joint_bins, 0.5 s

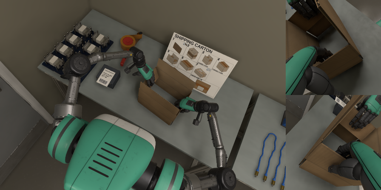R joints 48 52 -48 97 -87 72 130, 466 -173 960, 0 1 -100, 16 99 0, 11, tips 15 48 124, 21 74 126, 4 75 125, -12 74 121, -28 90 109. L joints 107 28 -126 72 -41 57 107, 533 118 974, 3 20 -98, 10 97 21, 96, tips 15 12 123, 21 -106 124, 4 -107 125, -12 -107 122, -28 -104 102. Torso joints 329. Base. Camera -67 -82 2122, 41 12 -91, 44 -90 8

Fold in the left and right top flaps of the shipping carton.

128 128 128 128 128 128 128 0 128 128 128 128 128 128 128 128 128 128 128 128 128 128 128 130 127 126 129 125 128 130 255 128 128 128 128 129 128 129 129 128 128 128 128 128 128 128 128 128 128 128
